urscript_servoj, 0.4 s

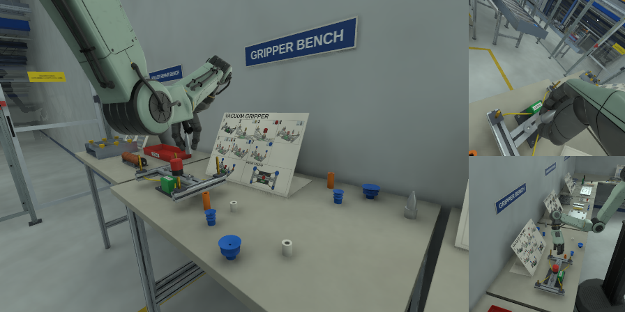R joints 6 17 94 39 -109 -79, 554 72 1037, 0 0 -100, 5 100 0, 17, tips 20 37 148, 31 74 150, 8 72 149, -13 51 67. Torso joints 841. Base. Camera -126 -319 1193, 92 31 -26, 30 -95 -7
servoj([0.1041, 0.3047, 1.6366, 0.6843, -1.8969, -1.3851])
rq_move(217)
set_thumb([0.020, 0.037, 0.148])
set_index([0.031, 0.074, 0.150])
set_middle([0.008, 0.072, 0.149])
set_ring([-0.013, 0.051, 0.067])
set_torso([0.841])
set_base([0.000, 0.000, 0.0000])

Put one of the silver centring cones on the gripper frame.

servoj([0.0621, 0.3741, 1.4096, 0.6565, -1.9283, -1.6916])
rq_move(250)
set_thumb([0.023, 0.057, 0.142])
set_index([0.028, 0.060, 0.145])
set_middle([0.007, 0.064, 0.145])
set_base([0.000, 0.000, -0.0005])
